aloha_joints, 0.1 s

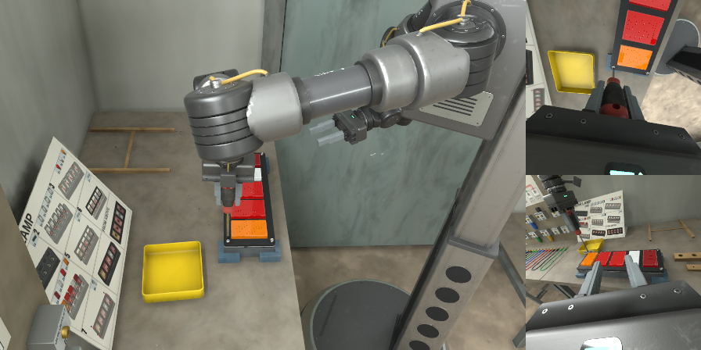R joints 28 29 -119 115 65 -18 18, 334 -15 200, 69 69 -21, 71 -71 0, 41. L joints 81 46 -108 111 -69 -14 87, 438 315 203, 0 0 -100, -91 -42 0, 32. Torso joints 943. Base. Camera 94 1015 967, 27 -70 -66, -91 -40 6
[1.411, 0.807, -1.880, 1.934, -1.205, -0.249, 1.526, 0.29, 0.497, 0.514, -2.083, 2.005, 1.132, -0.307, 0.311, 0.37, 0.943, 0.000, 0.000, 0.000]

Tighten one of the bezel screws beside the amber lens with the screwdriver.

[1.400, 0.809, -1.868, 1.932, -1.212, -0.255, 1.883, 0.00, 0.497, 0.514, -2.083, 2.004, 1.132, -0.305, 0.312, 0.37, 0.944, 0.000, 0.000, 0.000]
